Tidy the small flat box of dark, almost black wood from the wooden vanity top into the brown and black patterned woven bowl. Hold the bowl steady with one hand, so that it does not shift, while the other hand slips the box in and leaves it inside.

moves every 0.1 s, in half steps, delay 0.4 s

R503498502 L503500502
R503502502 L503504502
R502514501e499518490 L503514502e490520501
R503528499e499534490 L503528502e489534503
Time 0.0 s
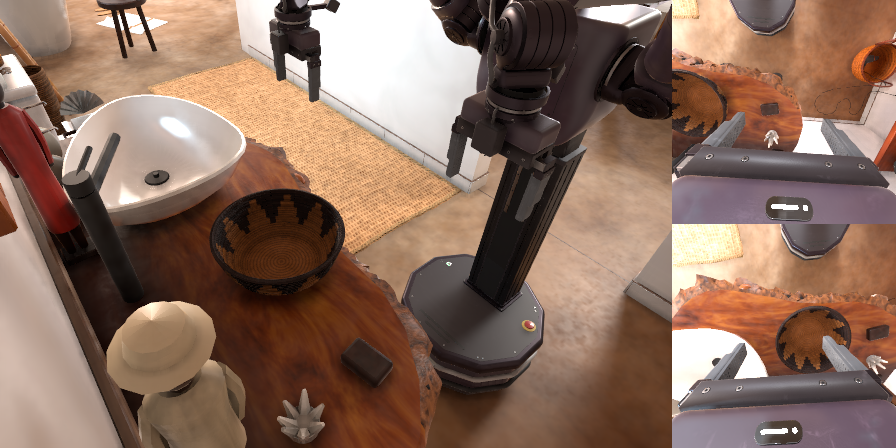C544 R481609465500600500562500422110e529540525 L554599367500600500562500422110e622536403

R504540500e498544492 L504542500e491544499
R502550501e494546494 L503550499e497548493
R503550502e494546494 L503550502e495548492
R503542502e497544493 L503542502e494544499
R503534502e499540490 L503536502e491542504
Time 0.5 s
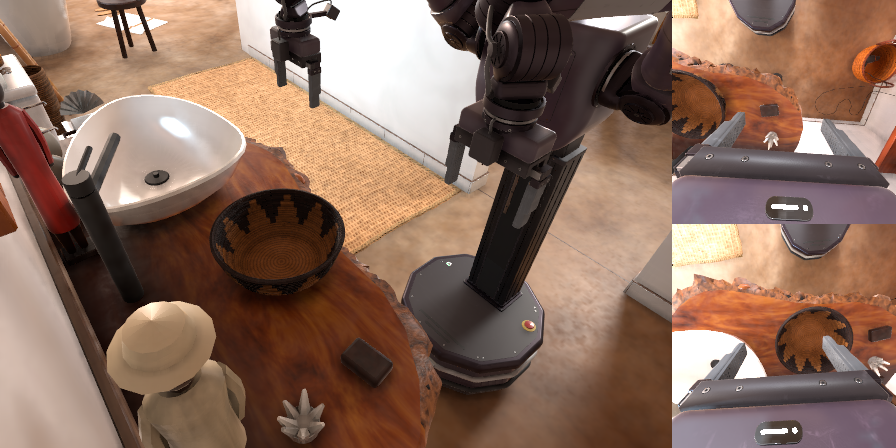C544 R481615465500600500563500422110e528546525 L554605367500600500562500422110e623541403

R503534502e499540490 L503534502e491542504
R504536500e499542490 L503536502e490544501
R503538499e499542490 L504538500e490544501
R502538501e499542490 L504540500e492544502
R502538501e498542492 L503540502e492544502
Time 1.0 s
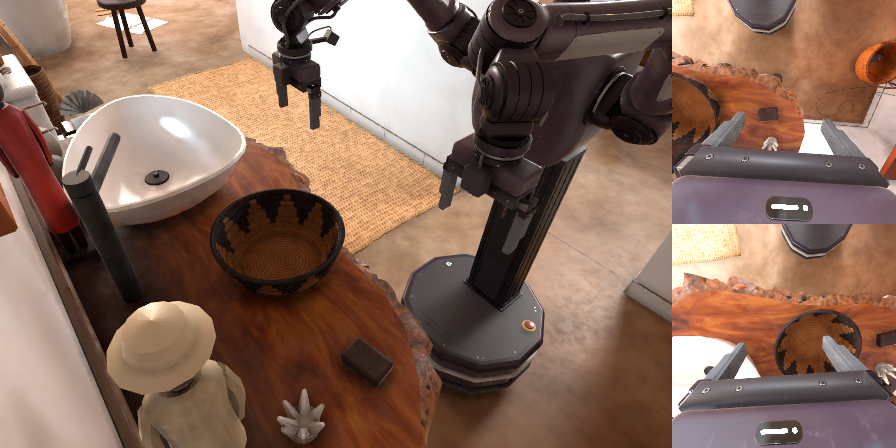C544 R481627466500600500563500422110e528557525 L554617367500600500562500422110e623553402

R503536502e498542492 L503538502e492544502
R503534502e501540491 L503534502e491542504
R503526502e504536486 L503526502e487540511
R504512500e504524486 L503514499e485526510
hold
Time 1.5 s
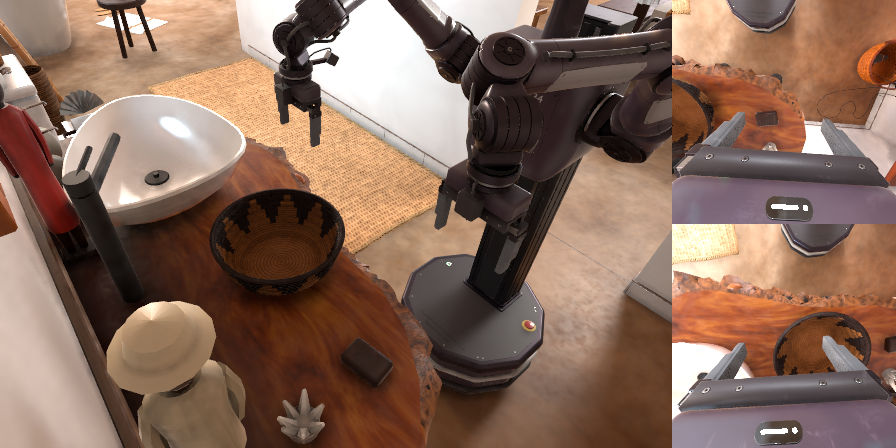C544 R480638466500600500562500422110e528568525 L554628367500600500562500422110e623564402

L503498502
R502500501
hold
R502500501500500500494 L502502501
R502502501 L500504500499504502500
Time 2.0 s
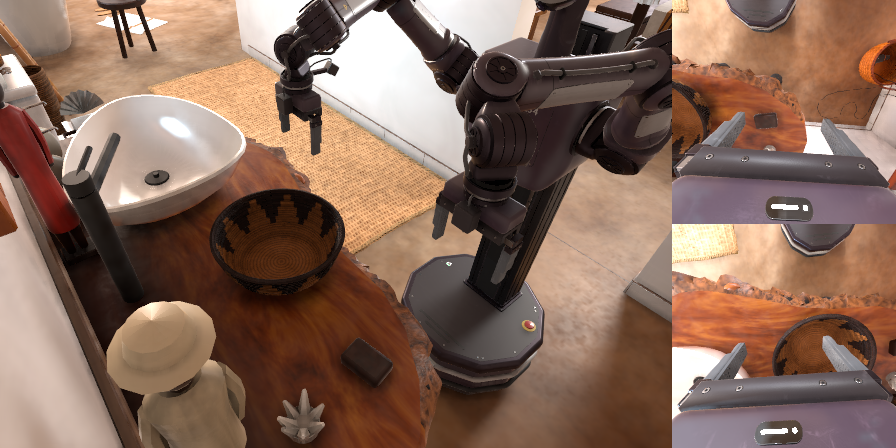C544 R481641465500600500562500422110e529573524 L554631367500600500562500422110e622568403

R500502500500502500488e502500489 L499504502498508503500
R498504499e504498489 L497508501498514503500e504498500
R497504498497502501483e503500488 L497512498498520503500e504496505
R494506499498504499500 L494514499495526504500e504500500
R489508498498504499494 L489518498494532506500e505504491
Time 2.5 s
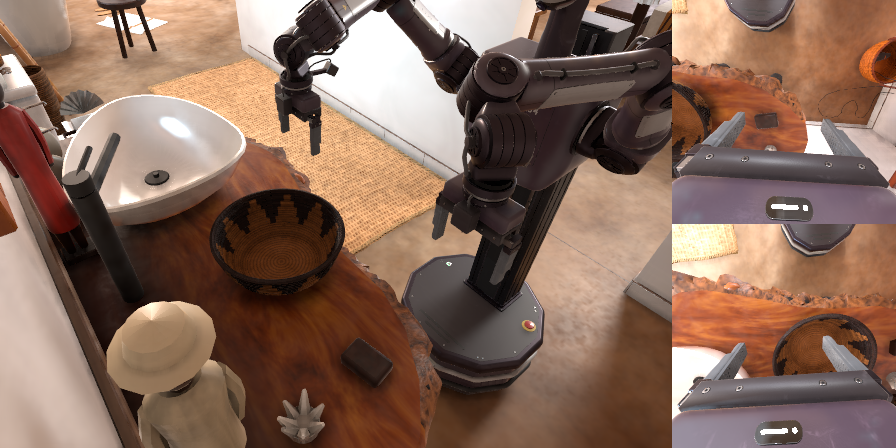C544 R480642465500600500562500422109e529573524 L554632367499600499560500420110e623568402

R489510498498504499500 L488520497494534506500e504504489
R489510498498504499494 L488520497495534504500e501508487
R489508498497504501500 L488518500492536505500e500514481
R491508499497504501494 L488520500492536505500e499518478
R492508498498506499500 L489520498493534503500e496518479
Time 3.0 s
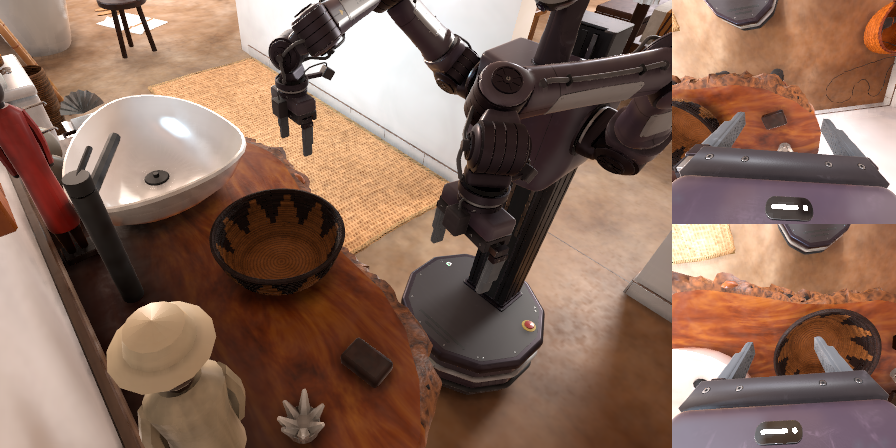C544 R477644465501600499560498420086e528573522 L551637366495600496537498407110e627568402

R490508497498506499494 L489520498492534502500e493516480
R489510498498504499500 L488520497491534504500e495514485
R491510499498504499494 L488520497491534504500e495514488
R491508499496504500500 L488518500490534501500e494516487
R492506498496504500494 L488518500490534501500e492518482
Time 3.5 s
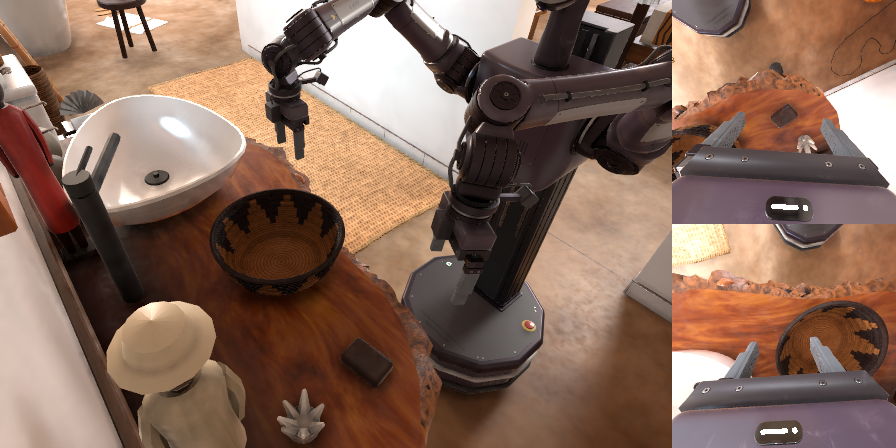C544 R474646464501600497556497417068e526575521 L547642366490599492505493400110e628571396

R491510499498504499500 L489520498490534501500e492520482
R492510498498504499494 L488520497490534501500e491522483
R492508498498506499500 L488520497488534500500e493518489
R494508499 L489520498488534500500e492514490
R493510500497504501500 L488518500488532500500e493516489
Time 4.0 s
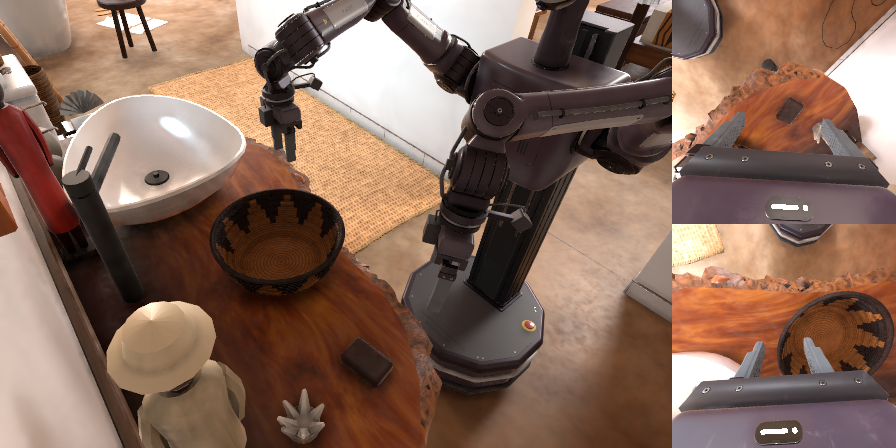C544 R471649463503600494552494415056e524578521 L543648365485598487472483405110e628574392

R494508499497506501500 L489518498488532500500e492520486
R494508499498506499500 L489520498487534499500e490522485
R492508498498504499500 L488518497487534499500e490518489
R492510498498504499500 L488518497487532499500e488516493
R494510499498504499500 L489518498487532499500e489518491
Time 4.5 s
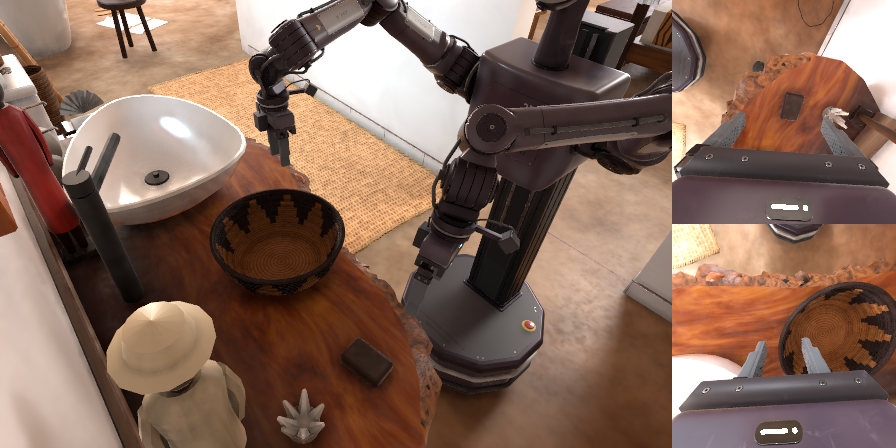C544 R468652462503600492548492413050e523580520 L539654364481596482444474421110e628579388

R496508500497504501500 L489520498486532496500e488518493
R496508500497504501500 L489518498486532496500e487516495
R493508500498504499500 L489518498486532496500e488518493
R494508499497504498500 L489518496484532495500e487516495
R495508497498504499500 L489518496484532495500
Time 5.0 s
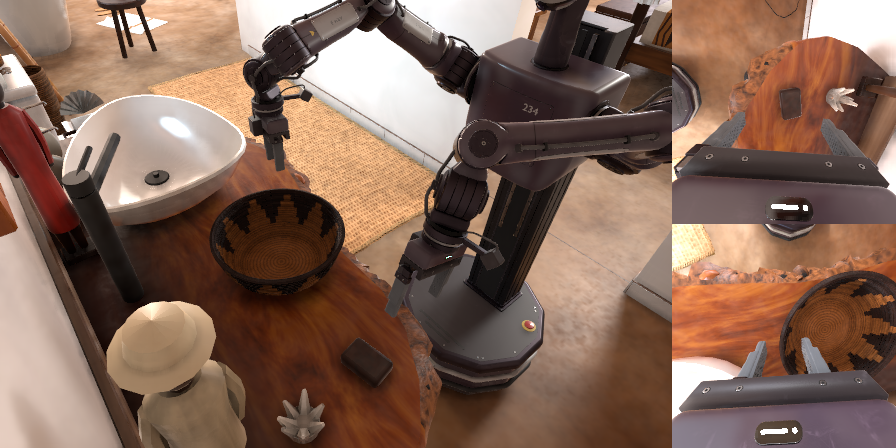C544 R465655461503599491545490411050e521582519 L535659364476594477422467447110e626583386

R496508500498506499500 L488518500484532495500
R496510500497506501500 L489518498484532495500e487518495
R496508500497504501500 L489518498484532495500e487520495
R497508498498504499500 L489518498484530495500e484512500
R497508498498504499500 L488518497482530494500
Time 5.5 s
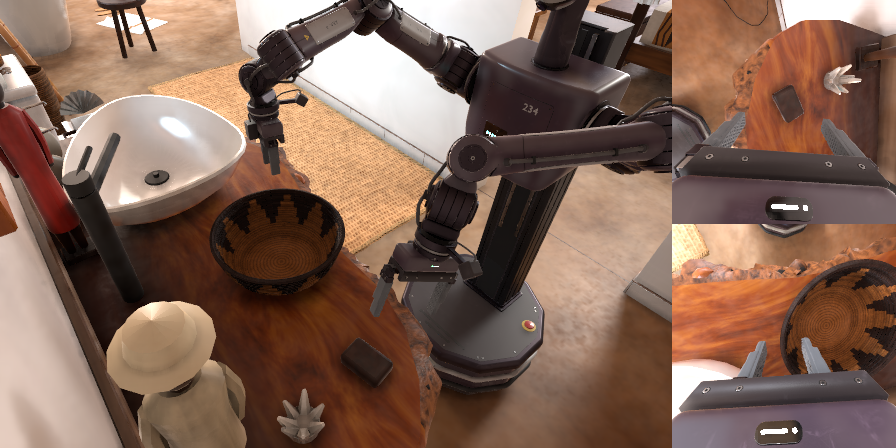C544 R463657461504599489541488409050e520585519 L531665363473592471409466478110e624585385

R496508500498504499500 L488518497484530493500
R497510501498504499500 L489518498484530493500
R498508499497506501500 L489518498481530493500e486520496
R498508499496506500500 L489520498482530491500e483522497
R500508500 L489518498482530491500e482518499
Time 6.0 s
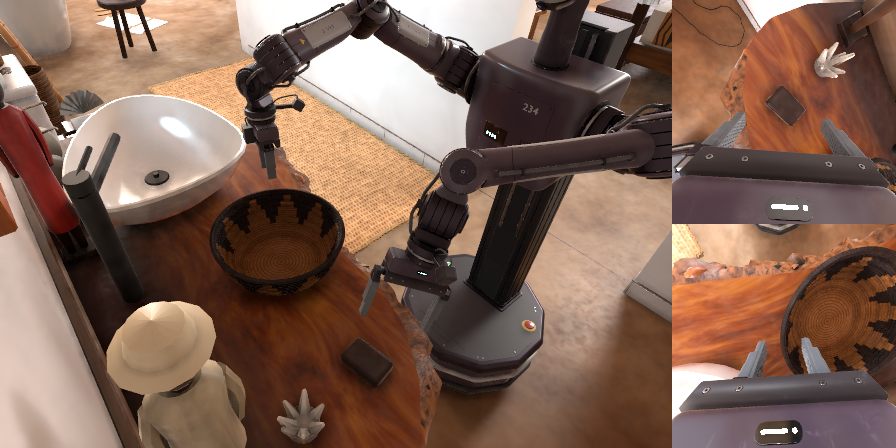C544 R461660460505599486537486408050e518587519 L527670362469589466405471511110e621588385

R500508500498504499500 L488518497482530491500e483520497
R499508497498506499500 L489518498482528491500e484526495
R499510497 L489518498480528490500e484528495
R501508498498504499500 L490514497482526491500e487526495
R502504501 L492512498486522492500e487526495
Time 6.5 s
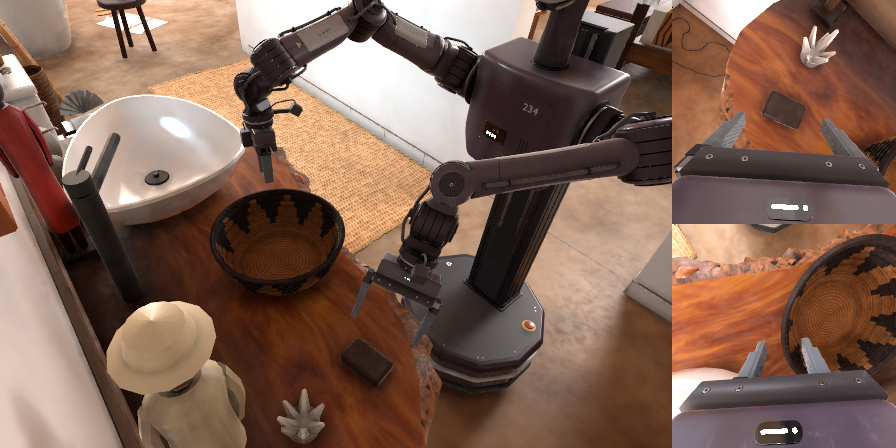C544 R460663460505599484533483407050e517589520 L523675361466585460411483542110e618591384

R502504501498502499500 L497510498490516494500e490520497
L498506499490510497500e490512501
R503502502500502500500 L500504500495506497500
hold
hold
